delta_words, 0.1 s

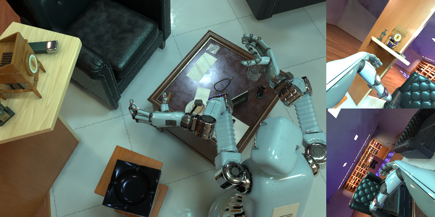R 287 1011 731, -98 -11 19, 18 9 98, 108, tips 16 23 126, 25 155 127, 7 155 127, -11 156 122, -28 156 103. L -94 1056 541, -31 25 92, 95 7 31, 108, tips 16 -26 127, 25 -153 128, 7 -154 127, -11 -151 122, -28 -152 105. Camera 1682, -3 90 43, 100 4 0

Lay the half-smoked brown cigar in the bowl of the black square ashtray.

R up 1 L right 6 down 41 away 28 tipnear 6 cw 3 tipleft 1 close 4t500497499i500504499m500505500r500502500l500501501
